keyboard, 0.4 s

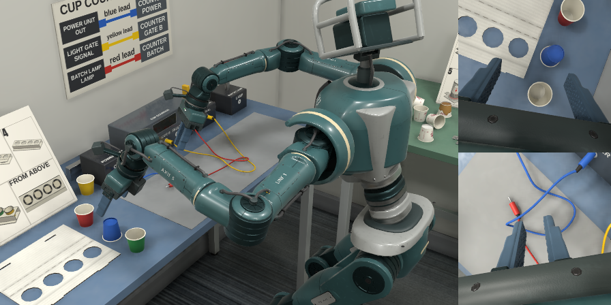R -160 826 1534, -39 91 -14, -34 0 94, 24. L -293 787 1175, -45 87 22, 44 0 90, 80. Base. Camera 940, -1 49 87, 100 2 0

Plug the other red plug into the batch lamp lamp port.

R> a26 f22 s48 q12
